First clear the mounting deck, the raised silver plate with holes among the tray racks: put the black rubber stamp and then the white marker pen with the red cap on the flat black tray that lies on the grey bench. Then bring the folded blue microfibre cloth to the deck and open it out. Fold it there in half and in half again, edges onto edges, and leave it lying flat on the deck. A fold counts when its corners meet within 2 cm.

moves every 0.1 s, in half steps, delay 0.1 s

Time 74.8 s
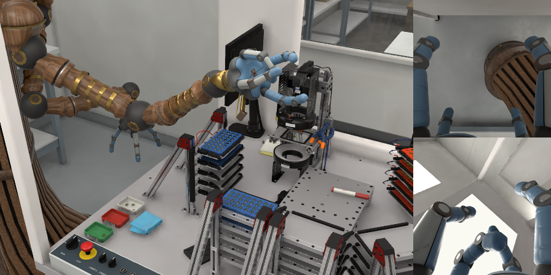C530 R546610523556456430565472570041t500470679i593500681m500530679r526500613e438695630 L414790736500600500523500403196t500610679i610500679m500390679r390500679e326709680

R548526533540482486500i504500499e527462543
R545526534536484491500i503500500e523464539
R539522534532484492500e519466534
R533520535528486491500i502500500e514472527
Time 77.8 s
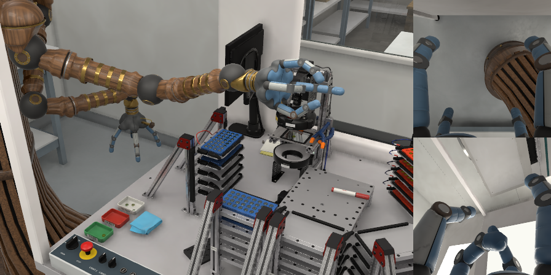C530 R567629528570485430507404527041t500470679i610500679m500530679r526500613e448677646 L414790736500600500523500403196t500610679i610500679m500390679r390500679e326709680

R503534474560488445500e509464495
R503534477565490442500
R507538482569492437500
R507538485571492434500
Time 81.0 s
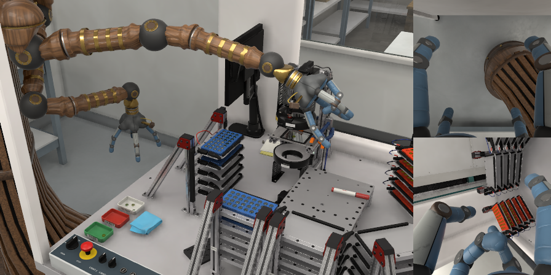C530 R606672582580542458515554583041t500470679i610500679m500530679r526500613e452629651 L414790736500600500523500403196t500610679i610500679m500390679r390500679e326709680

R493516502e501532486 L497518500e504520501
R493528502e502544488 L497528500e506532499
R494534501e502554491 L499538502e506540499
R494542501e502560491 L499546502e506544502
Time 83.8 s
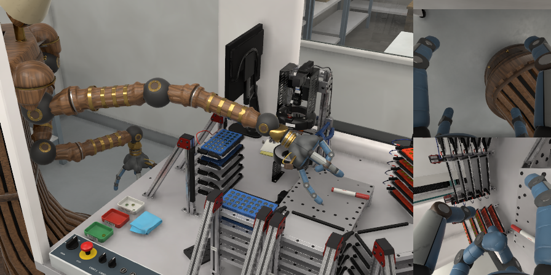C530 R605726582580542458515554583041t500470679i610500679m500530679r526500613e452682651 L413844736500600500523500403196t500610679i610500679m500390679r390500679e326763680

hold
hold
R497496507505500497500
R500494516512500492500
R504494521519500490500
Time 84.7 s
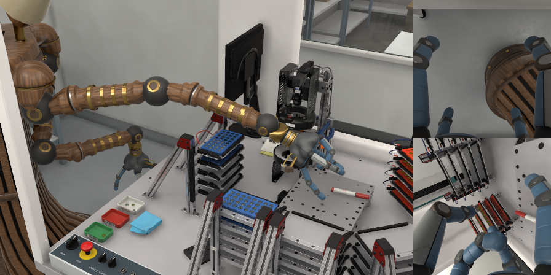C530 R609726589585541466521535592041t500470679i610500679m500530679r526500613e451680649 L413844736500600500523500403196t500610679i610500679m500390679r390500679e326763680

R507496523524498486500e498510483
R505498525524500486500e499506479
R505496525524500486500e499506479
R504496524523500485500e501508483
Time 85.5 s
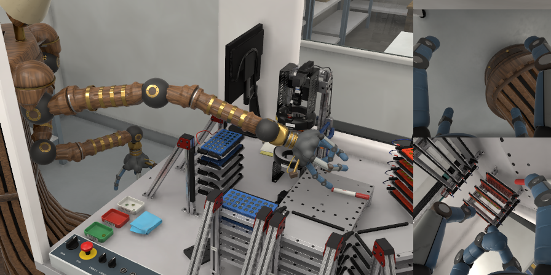C530 R614726599592533479524495597041t500470679i610500679m500530679r526500613e451680645 L414844736500600500523500403196t500610679i610500679m500390679r390500679e326763680

R509504528520500488500e505546504
R511514527515500491500
R511520527507500495500
R508518522503500497500
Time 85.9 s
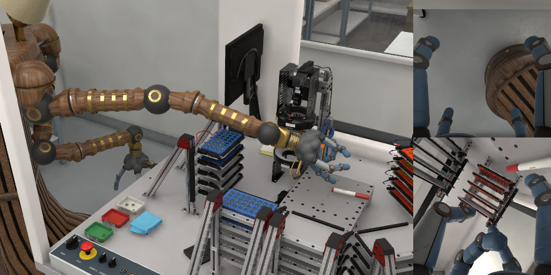C530 R618728605594529483523481595041t500470679i610500679m500530679r526500613e452687646 L414844736500600500523500403196t500610679i610500679m500390679r390500679e326763680

R503512515e503554484
R501508514e501556483
R497510513e497548482
R494502508e497528487
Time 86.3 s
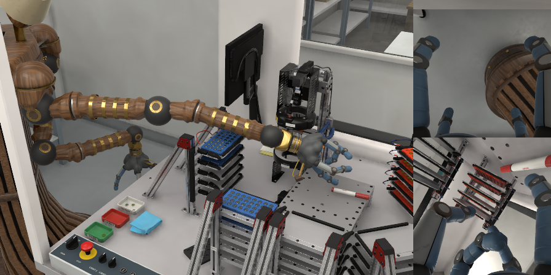C530 R621732608594528483523480595041t500470679i610500679m500530679r526500613e452697643 L414844736500600500523500403196t500610679i610500679m500390679r390500679e326763680

hold
hold
hold
hold
R489500501
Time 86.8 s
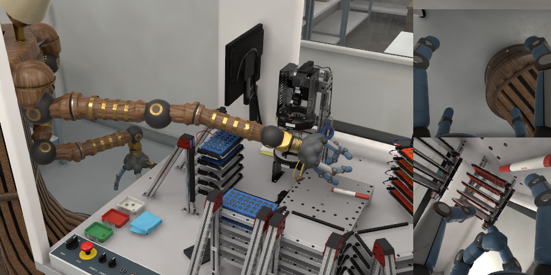C530 R621733608595528484523480595041t500470679i610500679m500530679r526500613e452699642 L413844736500600500523500403196t500610679i610500679m500390679r390500679e326763680

R489504501
R490508502
R489508504
R487508503
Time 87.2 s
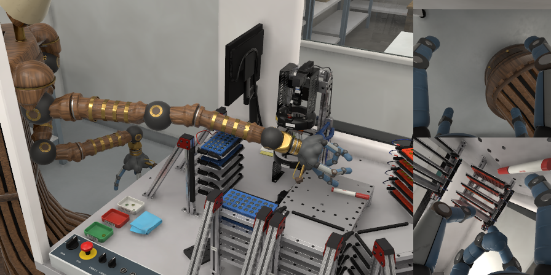C530 R621735608595528484523480595041t500470679i610500679m500530679r526500613e452701641 L414844736500600500523500403196t500610679i610500679m500390679r390500679e326763680

R487506503
R487506503
R489506501
R489504501
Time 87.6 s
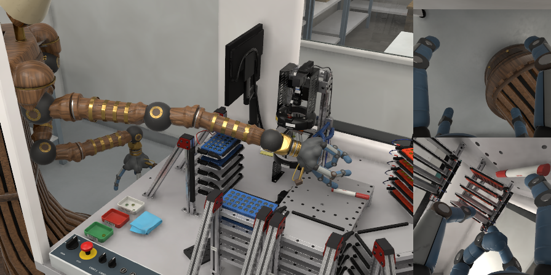C530 R621737608595528483523480595041t500470679i610500679m500530679r526500613e452702641 L414844736500600500523500403196t500610679i610500679m500390679r390500679e326763680

Ri501500499
Ri504499498
hold
Ri506499497
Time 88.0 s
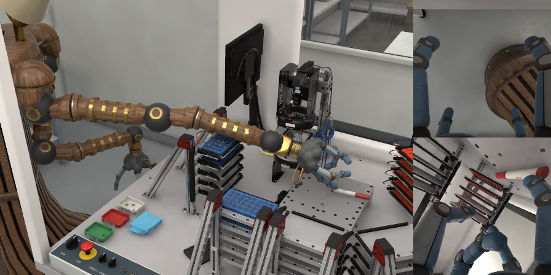C530 R621737608595528484523480595041t500470679i607500680m500530679r526500613e452703641 L413844736500600500523500403196t500610679i610500679m500390679r390500679e326763680

R488498506502500501500i507499497
R485498506505500504500i508499497
R483498505503500505500i507500497
R483500502503500505500i506501498
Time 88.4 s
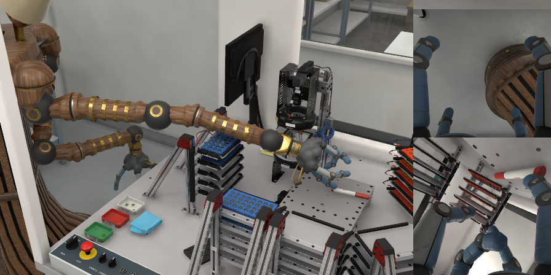C530 R620737609594530484523478595041t500470679i608499679m500530679r526500613e452701642 L414844736500600500523500403196t500610679i610500679m500390679r390500679e326763680

R485500503505500507500i506502498
R485500503505500507500i505502499e501504511 Le504500501
R485502506505500507500
R485500506503500505500
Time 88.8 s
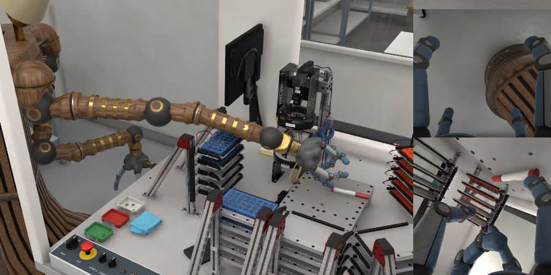C530 R619738609592535485524476594041t500470679i608501679m500530679r526500613e453699644 L413844736500600500523500403196t500610679i610500679m500390679r390500679e326763680

R485496503505502504500i502499499
R485494503505500504500i499499500
R486496504503500505500i498499501
R485498503503500505500
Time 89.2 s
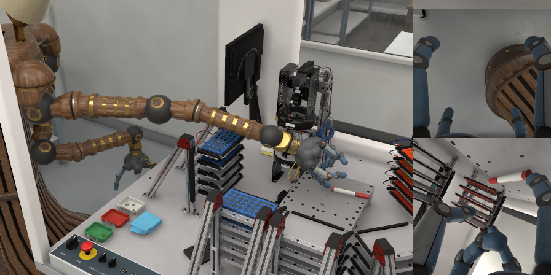C530 R618739609591539486525474593041t500470679i612501678m500530679r526500613e453697646 L414844736500600500523500403196t500610679i610500679m500390679r390500679e326763680

R487500503502500504500
R489496504502500501500i499500500
hold
R492494504
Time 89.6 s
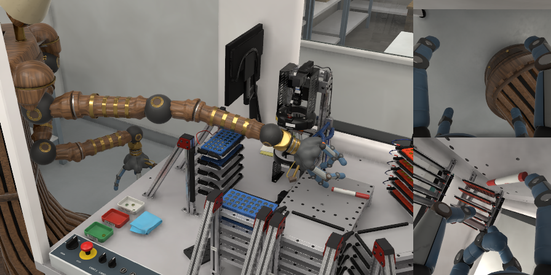C530 R617739609590542487526473593041t500470679i610500679m500530679r526500613e453696646 L414844736500600500523500403196t500610679i610500679m500390679r390500679e326763680

hold
hold
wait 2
Ri497500500m500504499r498500507
Ri491500503m500509503
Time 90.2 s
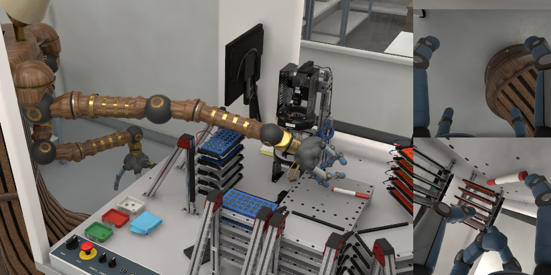C530 R617739609590542487526473593041t500470679i610500679m500530679r526500613e453697646 L414844736500600500523500403196t500610679i610500679m500390679r390500679e326763680

Ri491500503r498500507
Ri491500503m500509503r497500507
Ri491500502m500509502r497500507
Ri491500502m500509502r497500507
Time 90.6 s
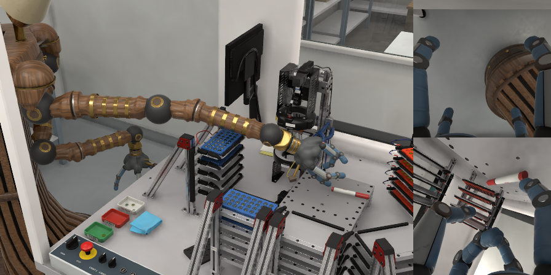C530 R617739609590542487526473593051t500470679i599500682m500540682r523500623e453697646 L414844736500600500523500403196t500610679i610500679m500390679r390500679e326763680

Ri491500502m500509502r497500507
Ri490500502m500509502r496500507
Ri490500501m500509501r496500507
Ri490500501m500509501r496500507
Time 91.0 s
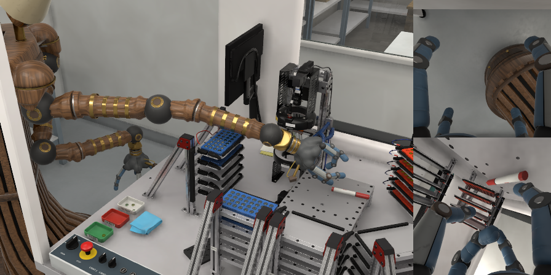C530 R617739609590542487526473593061t500470679i589500684m500550684r520500630e453697646 L414844736500600500523500403196t500610679i610500679m500390679r390500679e326763680

Ri490500501m500509501r496500507
Ri490500501m500509501r496500507
Ri490500500m500509500r495500506
Ri490500500m500510500r495500506
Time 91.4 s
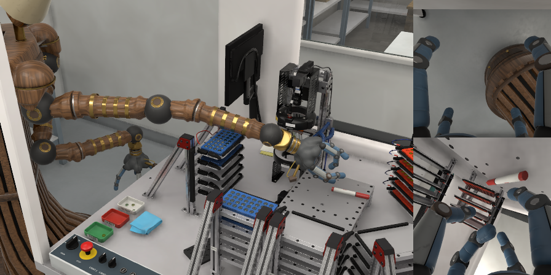C530 R617739609590542487526473593073t500470679i575500685m500563686r514500640e453697646 L414844736500600500523500403196t500610679i610500679m500390679r390500679e326763680

Ri490500500m500510500r495500506
R490498502i491500500m500510500r495500506
R487500503500500503500i491500499m500510499r495500506
R486502504501500506500i491500499m500510499r495500506
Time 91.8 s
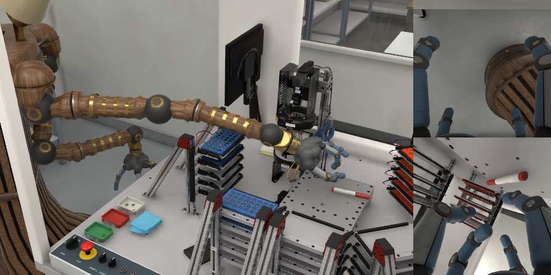C530 R617740609590542487526473593085t500470679i564500685m500574686r508500647e453697646 L414844736500600500523500403196t500610679i610500679m500390679r390500679e326763680

R483504505499500507500i491500499m500510499r494500506
R481510505500500510500i491500499m500510499r494500506
R479510504498500512500i491500498m500510498r494500506e500500490 Le503500500
R476512498499502514500i491500498m500510498r494500506e497500487
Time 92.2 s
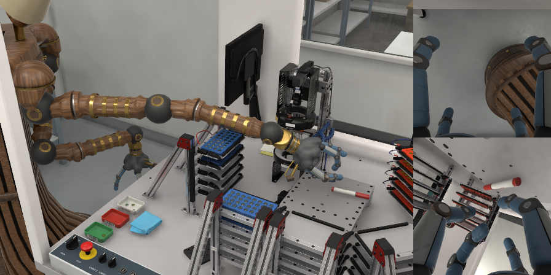C530 R615742610587547487528474593096t500470679i554500684m500585685r502500653e453696647 L414844736500600500523500403196t500610679i610500679m500390679r390500679e326763680

R474508494499506514500i491500498m500509498r494500505e500500490 Le507496501
R469510493497506516500i491500498m500509498r493500505e502500491
R469510488497508516500i491500497m500509497r493500505e498504490
R467506484497510516500i491500497m500509497r493500505e499504489
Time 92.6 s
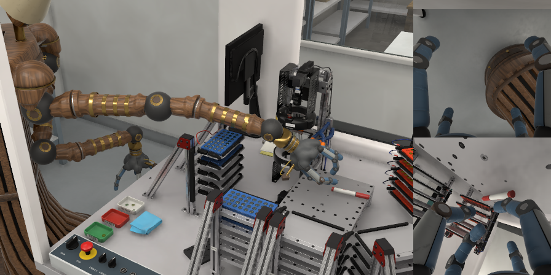C530 R611746608580557483534480592109t500470679i542500681m500598682r494500661e453694646 L414844736500600500523500403196t500610679i610500679m500390679r390500679e326763680

R467504481496512515500i491500497r493500505e498502490
R465502477493512515500i491500497r493500505e498504490
R466498475493512512500i492500497m500502500r493500505e502504491
R468496476494514511500i492500496m500502500r492500504e500506490
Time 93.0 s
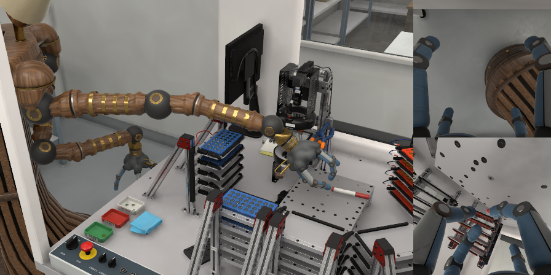C530 R605748602572565474544488589116t500470679i531500677m500605679r485500667e453692646 L414844736500600500523500403196t500610679i610500679m500390679r390500679e326763680

R469494478492514509500i492500496m500502500r492500504e502508488
R474492479494512508500i492500496m500503500r492500504
R477492481495510506500i492500496r492500504
R480492486495508503500i492500496r492500504
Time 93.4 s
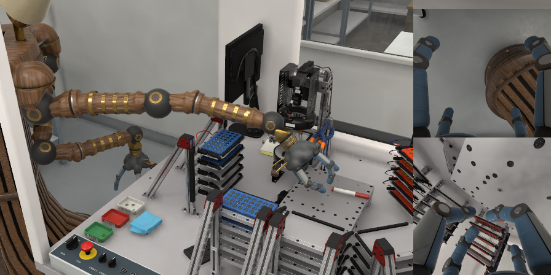C530 R600747596565567464553495585120t500470679i521500673m500609679r476500672e452691646 L413844736500600500523500403196t500610679i610500679m500390679r390500679e326763680

R484494495i492500495r492500503
Ri493500495r493500502
R492496501i493500495r493500502
Ri493500495r493500502
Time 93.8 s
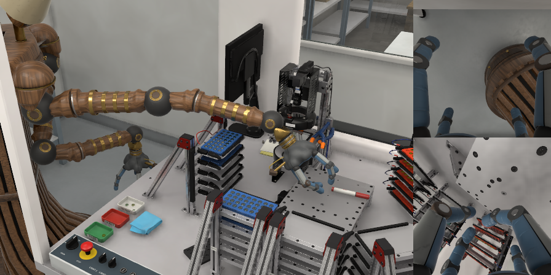C530 R599747595563567461555497584120t500470679i513500668m500610679r468500676e452690648 L414844736500600500523500403196t500610679i610500679m500390679r390500679e326763680

Ri493500495r493500502
Ri493500494r494500501
Ri493500494r494500500
Ri494500494r494500500
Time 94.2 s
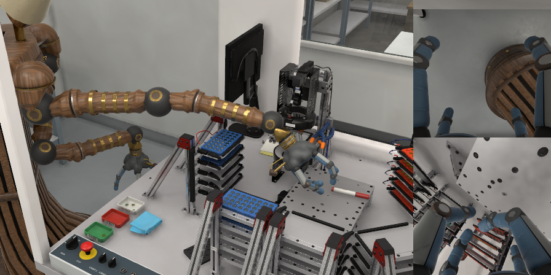C530 R598747594563568461555497583120t500470679i503500660m500610679r459500678e452690647 L414844736500600500523500403196t500610679i610500679m500390679r390500679e326763680

R490494502i494500494r494500501
Ri494500494r493500501
R492496504i494500494r493500501
Ri494500493r494500500
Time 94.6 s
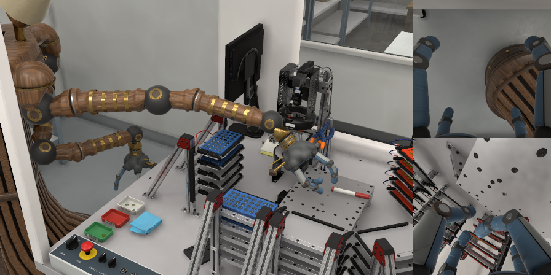C530 R598747594563567461555497583120t500470679i496500653m500610679r451500678e452689648 L413844736500600500523500403196t500610679i610500679m500390679r390500679e326763680

Ri495500493r494500500
R494498501i495500493r494500500
R496514499i495500493r494500500
R500534497498498499500i495500493
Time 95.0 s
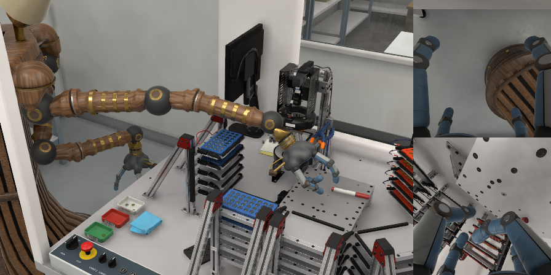C530 R598747594563567461555497584120t500470679i489500644m500610679r444500679e452689648 L414844736500600500523500403196t500610679i610500679m500390679r390500679e326763680

R501548496497496497500i495500493
R501548496497496495500i496500493
R500536497498496496500i496500493r499500500
R497524500i496500493
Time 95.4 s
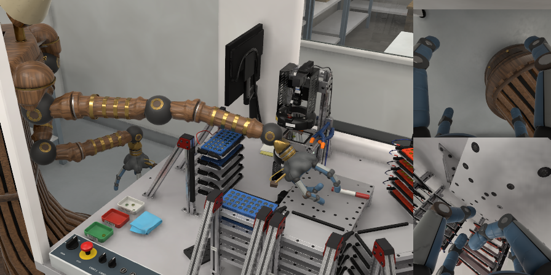C530 R600758593565566462553497585120t500470679i484500636m500610679r441500679e453697645 L414844736500600500523500403196t500610679i610500679m500390679r390500679e326763680

R493516499i496500493
R493510502i496500493
R493506502i497500493
R490508502i497500493e497510495
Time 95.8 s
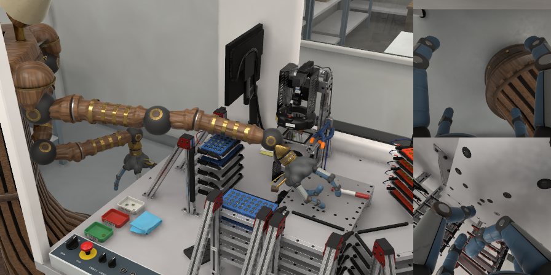C530 R601762593565565462552497585120t500470679i479500627m500610679r440500679e452705639 L413844736500600500523500403196t500610679i610500679m500390679r390500679e326763680

Ri497500493e499498507
R489496507i497500493m501500499e501502506 Le502500504
Ri497500492m501502498
Rm501501499
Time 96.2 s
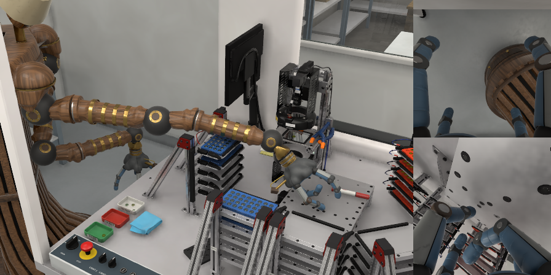C530 R601763592565566462553497585120t500470679i476500620m500609679r440500679e452705638 L414844736500600500523500403196t500610679i610500679m500390679r390500679e326764680

Ri499500496
R493494502498500499500m500499501
Rm500497502
hold
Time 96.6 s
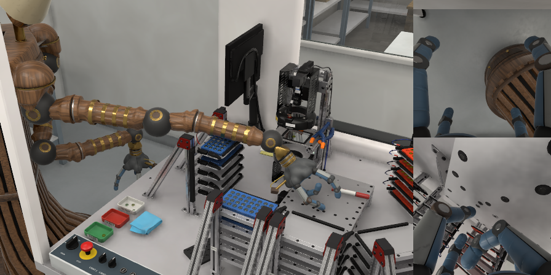C530 R601763593566565462552497585121t500470679i474500614m500611678r440500679e452706638 L413844736500600500523500403196t500610679i610500679m500390679r390500679e326763680

Rm501497502
hold
hold
Rm502501499
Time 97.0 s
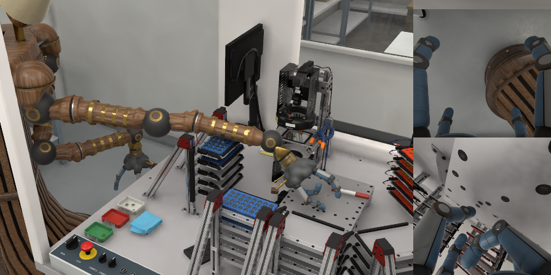C530 R601763593566565462552497585119t500470679i474500614m500609680r440500679e452706638 L413844736500600500523500403196t500610679i610500679m500390679r390500679e326763680

Rm502503498
hold
R487498503m502503497
R486498504m501501498
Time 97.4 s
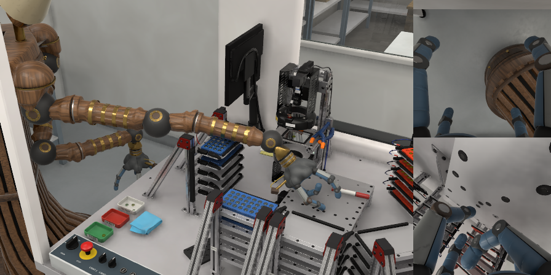C530 R601763593566565462552497585121t500470679i474500614m500611678r440500679e452706638 L414844736500600500523500403196t500610679i610500679m500390679r390500679e326763680

R485496506502502501500m501500500
R482496509m501497502
R481498505500502503500
R482494509502504504500m500497502
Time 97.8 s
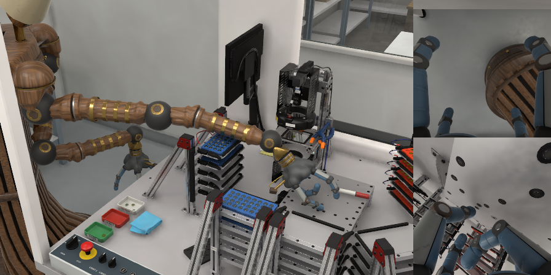C530 R599764594565566462553496585122t500470679i474500614m499611678r440500679e452702644 L414844736500600500523500403196t500610679i610500679m500390679r390500679e326763680

R482496506m501497502
R481498508500502503500m501497502
R481496510500504503500m503497501
R482494506502504504500m504498500
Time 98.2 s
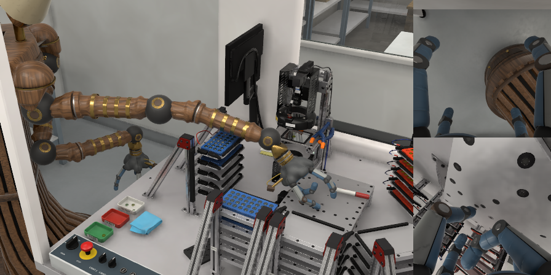C530 R597764595563568461556496583119t500470679i474500614m499609680r440500679e453698649 L414844736500600500523500403196t500610679i610500679m500390679r390500679e326763680

R485496506501502506500m505500499
R485496506500502503500m504503498
R488496506m499503499
R492492504500502500500m497502500
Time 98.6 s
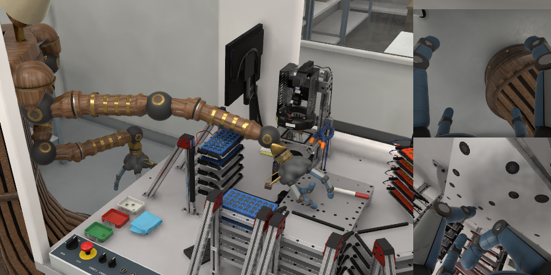C530 R595764596560570461557497582119t500470679i474500614m504609679r440500679e453696652 L414844736500600500523500403196t500610679i610500679m500390679r390500679e326763680

hold
Rm498500500
hold
hold
hold
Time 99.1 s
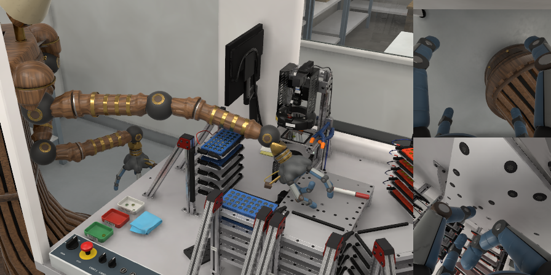C530 R595764596560570460558497581121t500470679i474500614m500610679r440500679e453696652 L414844736500600500523500403196t500610679i610500679m500390679r390500679e326763680

R494496501
hold
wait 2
R500490500498498499500
R505484497497496497500
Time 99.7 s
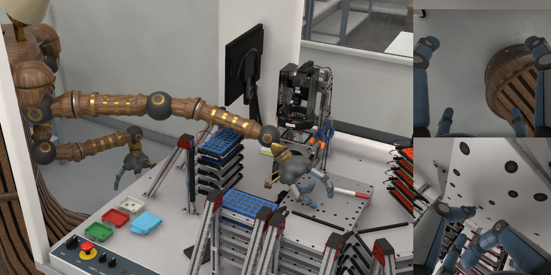C530 R595763596560570460558497582121t500470679i474500614m500610679r440500679e453696652 L414844736500600500523500403196t500610679i610500679m500390679r390500679e326763680

R508486493497494495500
R511494493495492493500
R513496493493492492500
R512498492496494492500
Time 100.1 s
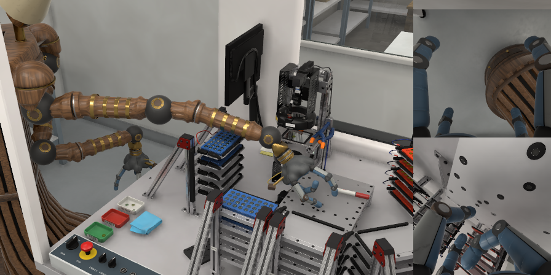C530 R599762594564566461554498584121t500470679i474500614m500610679r440500679e453698648 L413844736500600500523500403196t500610679i610500679m500390679r390500679e326763680

R508498493498494493500
R501502498e490554433
R494500501497498500500
R486508504
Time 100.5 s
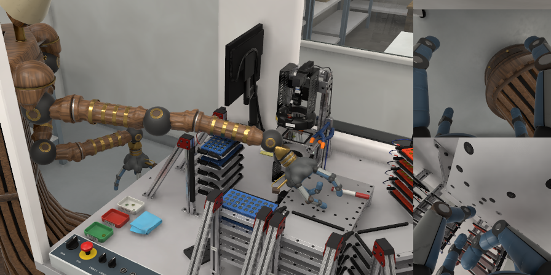C530 R602762593567564462551498586121t500470679i474500614m500610679r440500679e452705639 L414844736500600500523500403196t500610679i610500679m500390679r390500679e326763680

R487506503499498502500
R488506506499498502500
R488506506500498503500
R488504508500498503500 L500498500
